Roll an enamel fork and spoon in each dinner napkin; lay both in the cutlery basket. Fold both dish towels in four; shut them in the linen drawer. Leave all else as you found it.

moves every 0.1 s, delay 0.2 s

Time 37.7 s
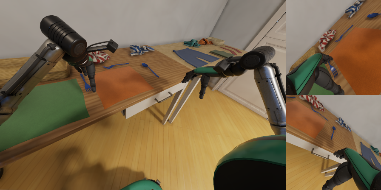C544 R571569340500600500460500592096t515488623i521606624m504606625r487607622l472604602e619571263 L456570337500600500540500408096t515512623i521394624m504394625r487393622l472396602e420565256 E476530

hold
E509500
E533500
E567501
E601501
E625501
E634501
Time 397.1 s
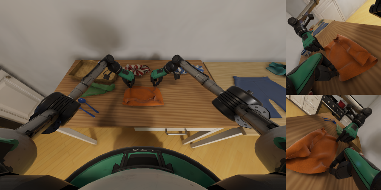C555 R524631366493600501400493499000t514536625i518548625m506545563r490543556l478542551e580572293 L480632362504600501401504509000t514457625i517448626m506455563r490457556l478458551e431578289 E500552

R507488489504500498500 L499489491504496500500
R507489489504500499500 L499491491504497500500
R507490488504500499500 L499491490504497500500
R507491486504500500500 L500490489504497500500
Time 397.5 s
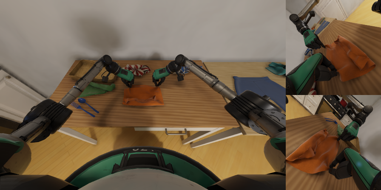C555 R527626362496600508400496499000t514536625i518548625m506545563r490543556l478542551e590573289 L480627359504600508400503505000t514457625i517447626m506455563r490457556l478458551e424581284 E500552

R507491485505500500500 L499492487505497500500
R507492485505500500500 L498493487505498500500
R507492485504500500500 L498494486505498500500
R507494485504500500500 L498494487505498500500
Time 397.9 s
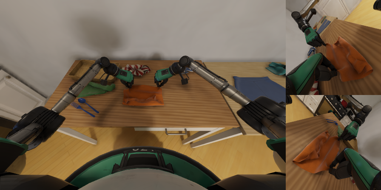C555 R530623356496599515400496499000t514536625i518548625m506545563r490543556l478542551e598573283 L480624354503599515400503501000t514457625i517447626m506455563r490457556l478458551e418583278 E500552

R506495485505500500500 L498496486504499500500
R506497484505500499500 L498497486504499500500
R505498484504500499500 L497498486505500500500
R504498484504500499500 L497498486505500500500
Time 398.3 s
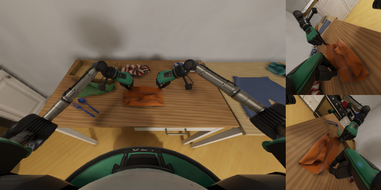C555 R531620350496598522400496499000t515537625i517550625m506545563r490543556l478542551e606572277 L480621349504598521400504500000t514457625i517447626m506455563r490457556l478458551e413585272 E500552

R504499484504500500500 L497498486505500501500
R504499486504500500500 L498499488504500501500
R504500492 L498499493
R503500498501500499500t502519493
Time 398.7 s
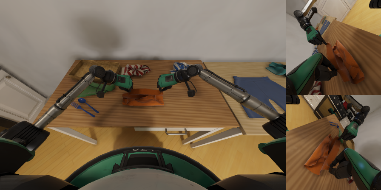C555 R532619344495596527400496498000t515537625i517551626m506545563r490543556l478542551e611571271 L480620343504596528400504500000t514457625i517447626m506455563r490457556l478458551e409586265 E500552

hold
hold
hold
hold
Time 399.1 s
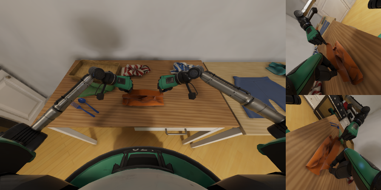C555 R532619342495596529400496498000t515537625i517552626m506545563r490543556l478542551e613571269 L481620342504596529400504501000t514457625i517447626m506455563r490457556l478458551e407586264 E500552

hold
hold
hold
hold
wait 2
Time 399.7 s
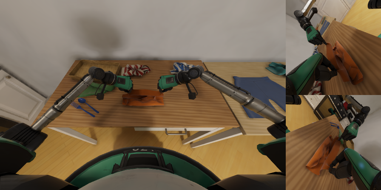C555 R532619342495596529400496498000t516538625i517552626m506545563r490543556l478542551e613571269 L481620342504596529400504501000t514457625i517447626m506455563r490457556l478458551e407586264 E500552

hold
hold
hold
hold
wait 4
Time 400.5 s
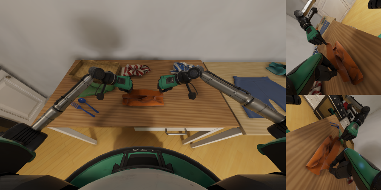C555 R532619342495596529400496498000t516538625i517552626m506545563r490543556l478542551e613571269 L481620342504596529400504501000t514457625i517447626m506455563r490457556l478458551e407586264 E500552

hold
hold
hold
hold
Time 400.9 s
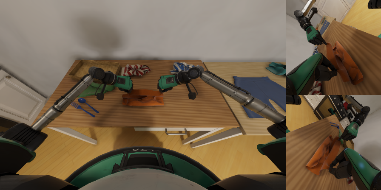C555 R532619342495596529400496498000t516538625i517552626m506545563r490543556l478542551e613571269 L481620342504596529400504501000t514457625i517447626m506455563r490457556l478458551e407586264 E500552

hold
hold
hold
hold
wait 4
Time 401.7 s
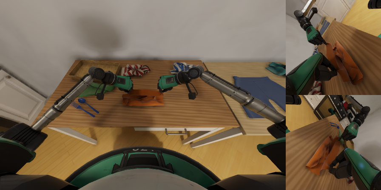C555 R532619342495596529400496498000t516538625i517552626m506545563r490543556l478542551e613571269 L481620342504596529400504501000t514457625i517447626m506455563r490457556l478458551e407586264 E500552

hold
hold
hold
hold
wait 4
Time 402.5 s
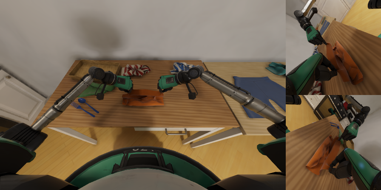C555 R532619342495596529400496498000t516538625i517552626m506545563r490543556l478542551e613571269 L481620342504596529400504501000t514457625i517447626m506455563r490457556l478458551e407586264 E500552

hold
hold
R503502494503500499500 L497502496503499500500
R504504487506500499500 L497502489506499500500
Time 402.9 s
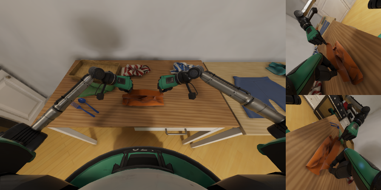C555 R532619342495596529400496498000t516538625i517552626m506545563r490543556l478542551e613571269 L481620342504596529400504501000t514457625i517447626m506455563r490457556l478458551e407586264 E500552

R504505483508500499500 L497502485508499501500
R504505483509500499500 L497502484509500501500
R504505483508500499500 L497504485508500501500
R504506484508501499500 L499503487508500501500t504482493
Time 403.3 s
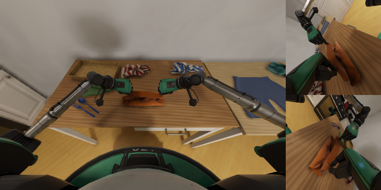C555 R533620338495593537400496497000t516538625i517552626m506545563r490543556l478542551e616570264 L480621337504593537400504500000t513456625i517446626m506455563r490457556l478458551e404586259 E500552

R503507485508501499500 L498505488509499501500
R503508485509500499500 L499506487509499500500
R502509485509500499500 L498508487509500500500
R502510486509500499500 L498509487509500500500
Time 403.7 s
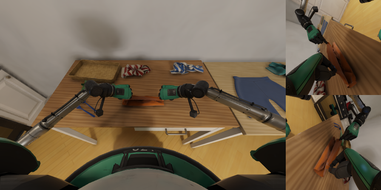C555 R533622331496588548400496498000t516538625i517552626m506545563r490543556l478542551e621567257 L480622332503588548400503500000t508452623i518450625m506455562r490457556l478458551e400586250 E500552

R502511487509500499500 L498510488509500501500
R502512487509500500500 L499510489509500501500
R502513488509500500500 L499511490509500500500
R501513490509500499500 L498511491509500500500
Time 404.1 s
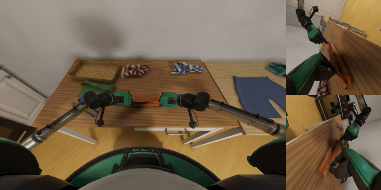C555 R533625326496581558400497497000t516538625i517552626m506545563r490543556l478542551e623566251 L480625327503581558400503501000t508451623i518452625m506455562r490457556l478458551e397585242 E500552

R501513491508501499500 L498512491509500500500
R501512491508501499500 L498512491509500501500
R502513491508500499500 L499512491508499501500
R501511492508500500500 L501511491508500500500
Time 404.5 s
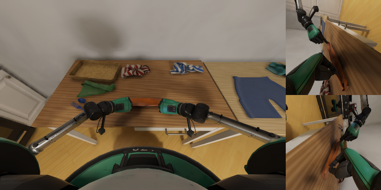C555 R533630322496574568400497497000t516538625i517551626m506545563r490543556l478542551e624568245 L480629323503573568400503502000t509449622i519458622m506454562r490457556l478458551e396585235 E500552

R501507495505500500500 L501507494
R500503498 L500503497502500500500t507506503i498491503r499500500
Lt507508502m500502505r500502504l501501503
Lt507507502m500502508r500502506l501502505
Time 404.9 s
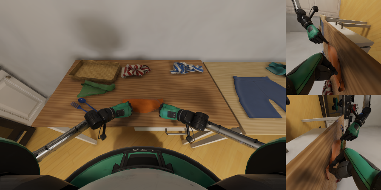C555 R534633319496567574400498496000t516538625i517551626m506545563r490543556l478542551e623571239 L480633321503567574400503502000t508449622i519459622m506454562r490457556l478458551e397585229 E500552

L500500501t509491497i501506498m500501506r500501504l501501503
Lt509488496i502508496m501500500r500499500l500500499
Li501508496r500499497
R501502499 L499500499499500500500t507507503i498491503m500501500r500501500l500500501
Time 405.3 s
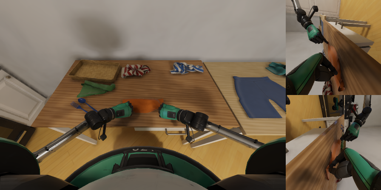C555 R534633319496567574400498496000t516538625i517551626m506545563r490543556l478542551e622571238 L480633321503567574400503501000t508450621i519458622m506456569r490459561l479460555e397585228 E500552

R502504498499500500500 L499500498498500500500t508491497i501505498m500501503r500501503l500501503
R502506497498500500500 L499499498498500500500t508490496i501506497m500501500r500500501l500500501
R502505497497500500500 L500499499498500500500m500500497r500499498l500499498
R502505496497500500500 L500500499497500500500t507507503i498490504m499500500r499500500l501500500
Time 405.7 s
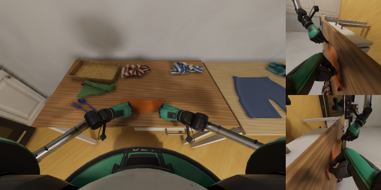C555 R534634318496568573400498496000t516538625i517551626m506545563r490543556l478542551e623571238 L480633320503568573400503501000t508450621i518460622m506456569r490459561l478460556e397585228 E500552

R502505497498500500500 L500500498m500501503r500501503l501501502
L500500498498500500500t508490496i501506497
R501501499499500500500 Lm501500499r500500499l500499499
Lm500500497l500499498
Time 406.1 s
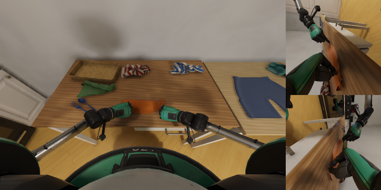C555 R535637317496570571400497496000t516538625i517551626m506545563r490543556l478542551e623570239 L480633319503571571400503501000t508451622i518459622m506456569r490459562l479461556e396585229 E500552

Lt507507503i498489504m500500499
Lt506508504m500501502r500500502l500501502
Rt501518493 Li498489504m500501503r500500502
Rt500509496i501490495m500499503r500499502l500499501 Lt507512504i497485505m500501503l501501502
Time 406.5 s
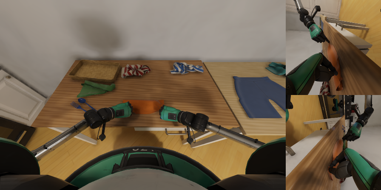C555 R535637317496571570400497496000t516538625i517551626m506545563r490543556l478542551e623570239 L480633319503571570400503501000t508450621i519459622m506456568r490459560l478460554e396585229 E500552

Rt499493499i498510500m500498507r500498506l500499503 Lt507521503i497475505m500500502r500500502l501500502
Rt499484500i498521500m500500508r500497507l501498505 Lt507524502i497474503m500500502
Rt499481501i498522500m500500507r500499507 Lt507523502i498476502m500499503r500500502l500500502
Rt500487501i499515500m500500505l500499503 Lt502512500i499488499m500500502r500500502l500500502
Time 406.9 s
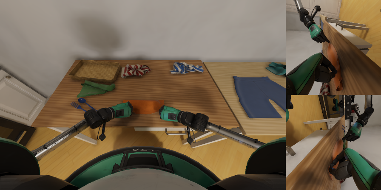C555 R535637317496571570400498497000t515536623i516555625m506543567r490541560l478541553e623570239 L480633319503571570400503501000t511462624i517446625m506457571r490459563l479461557e396585229 E500552

Rt500495500i500504500r500500502 Lm500500502
Rm500500502r500500502l500500502
Ri500499500 Lr500501501
Rl501500502
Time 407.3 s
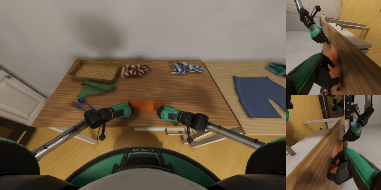C555 R535637317496571570400498496023t515521625i515573626m506543574r490540565l478539557e623570239 L480633319503571570400503501021t515478624i515428625m506457574r490459565l479461560e396585229 E500552

Rl500500502
hold
Rl500500501
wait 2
R501494498495500500500 L500494496496500500500
R502487495490500500500 L499487493491500500500
R502483493488500500500 L498483492488500500500
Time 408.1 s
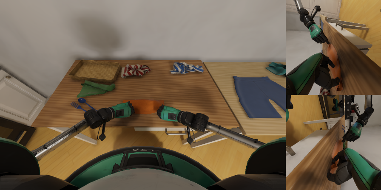C555 R535637317496571570400497497023t515521624i515573626m506543574r490540566l479539559e623570239 L480633319503571570400503501022t515479624i515428625m506457574r490460566l479461560e396585229 E500552

R503484493488501500500 L496484494487499500500
R505482496488504502500 L492484497487496498500
R507479501488508504500 L488483500488492496500
R509477505488511505500 L486483502488489495500
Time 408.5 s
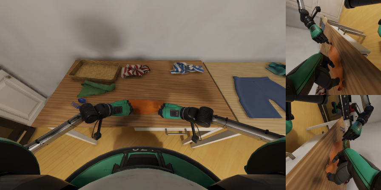C555 R536631314496582558400497498023t515521624i515573626m506543574r490540566l479539559e626563244 L479627316502582557400503500022t515479624i515428625m506457574r490460566l479461560e393582233 E500552

R510477506487511505500 L485483502488489495500
R511478505487511506500 L485483502488489495500
R511478506488511506500 L485483501488489495500e494492499
R512478505488511505500 L485483501488488495500
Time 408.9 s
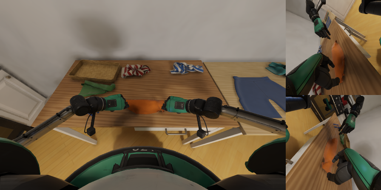C555 R540622315498591542401491514023t515521624i515573626m506543574r490540566l479539559e629555245 L473620316501590543402509484022t515479624i515428625m506457574r490460566l479461560e390578234 E500552

R511478505489510504500 L486483501488489495500
R507485503493507503500 L491489501
L496496501497498499500
L499500500
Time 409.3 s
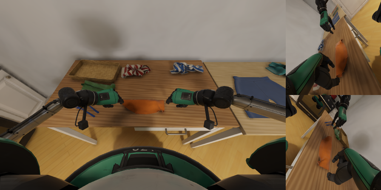C555 R544613316497596528405488530023t515521624i515573626m506543574r490540566l479539559e631548245 L467614316503596528406512468022t515479624i515428625m506457574r490460566l479461560e388574234 E500552

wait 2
Lt500503500i500495501m500500504r500500501
Lt500513502i501488502m499498520r500502512l500501504
Lt500525501i503474501m497478542r498488541l501500525
Lt500528498i505473498m498445545r496461553l497477546
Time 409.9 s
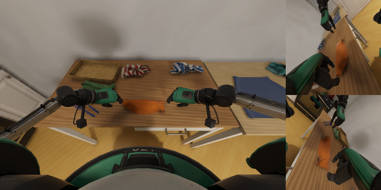C555 R545613317496596527406488531023t515521624i515573626m506543574r490540566l479539559e631547245 L467613315503596527406512467023t515479624i515427625m506457575r490460566l479461560e387573234 E500552

Lt501520497i505480497m499446530r497435540l492442540
Lm500463509r500451517l492438517
Lm500482500r501475501l496463499
Lm500491499r501488498l501487495
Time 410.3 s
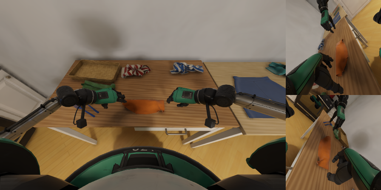C555 R545613316496596527406488531023t515521624i515573626m506543574r490540566l479539559e631547245 L467613315503596527406512467088t515508624i520397625m504412626r487426621l476439607e387573234 E500552

R501499500 L502500500500499500500t500498500i500506501m500502499r500498498l501504502
R506498500498502500500 L509501504499493498500t499493501i500512501m500511499r500506499
R511496501497505501500 L517502508498486497500t499488501i500514501m500512500r500511500
R514494501496506501500 L521502510498482496500t500485501i500512500m500512500r500512500l500504502
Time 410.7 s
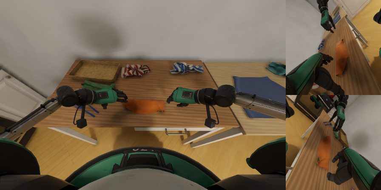C555 R545613316496596527406488531023t515521624i515573626m506543574r490540566l479539559e631547245 L467614315503596527407512467096t516511623i521396625m504396625r488397622l473402606e387574234 E500552

R515494501496506501500 L522502510498482496500t500488500i500505500m500505500r500505500
R514494500496506501500 L522502510498482495500t500496500i500504500m500505500r500504500
R514494500496506501500 L523502511497482495500i500501500m500501500r500503500
R514493500496506501500 L523501510497482496500t500495500i500504500m500503500
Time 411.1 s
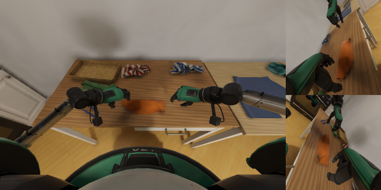C555 R550611317497597522408488539023t515521624i515573626m506543574r490540566l479539559e632541244 L474615319502597524417515447070t515496625i521411625m504411625r488410622l473410609e396585235 E500552

R514493501496506501500 L522501510498482496500t500498500i500501500
R514494501495506501500 L522501510498482496500t500496500i500503500
R514494501496506501500 L522501510498483496500t500501500i500499500
R514494500496506501500 L521502510498483496500
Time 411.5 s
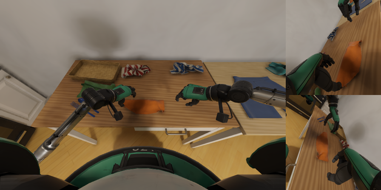C555 R556608317497599517412490547023t515521624i515573626m506543574r490540566l479539559e633534242 L484615324503598521435518426063t515492625i521414625m504413625r488413622l473411609e411596237 E500552

R513495500496506501500 L520503510498483496500i500499500
R510496500496506501500 L518505510497483497500
R508497500497506501500 L517507509495484499500
R507497500497506500500 L515509508495485500500e528504511
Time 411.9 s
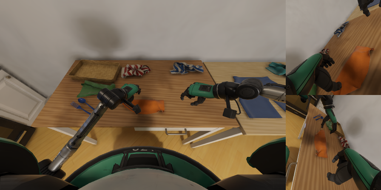C555 R561606317497599511417491555023t515521624i515573626m506543574r490540566l479539559e632528240 L492616328504598518456518412064t515493625i521414625m504414625r488413622l473411609e426603239 E500552

R506497500497506500500 L514510507495485500500e519501515
R506496501497506500500 L513510507495485500500e514499519
R506496501497506500500 L514509507495485500500e514498521
R506497501497506500500 L513509507495485500500e514497521
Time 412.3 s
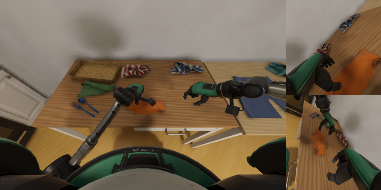C555 R564605317497600507422493562023t515521624i515573626m506543574r490540566l479539559e632525239 L498620331502599512477512403064t515493625i521414625m504414625r488413622l473411609e438606243 E500552

R505497501497506500500 L511511506495486500500e511496520
R504498501e500502498 L508513504497491500500e502496517
L504514503e492496513
L501515501e487496511
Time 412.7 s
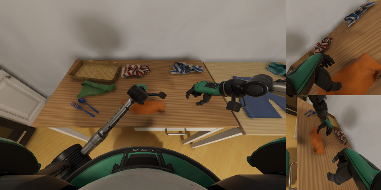C555 R567604317497600503428496569023t515521624i515573626m506543574r490540566l479539559e632523238 L504625334500600504498504400064t515493625i521414625m504414625r488413622l473411609e443605252 E500552

L500514500e486495509
L500509499e491497506
hold
L500500500
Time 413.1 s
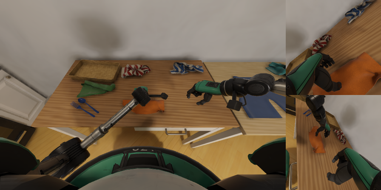C555 R567603317498600502428497570023t515521624i515573626m506543574r490540566l479539559e632523238 L505631334500600504501504400064t515493625i521414625m504414625r488413622l473411609e439603256 E500552

hold
hold
hold
L499503499t500503500i500497500m500497500r500497500l500497499
L499505498
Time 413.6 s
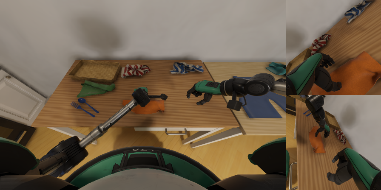C555 R567603317498600502428497570023t515521624i515573626m506543574r490540566l479539559e632523238 L505631334500600504501504400064t515493625i521414625m504414625r488413622l473411609e438602257 E500552

L498507498t500503500
L498507499
L498508499
L498507498
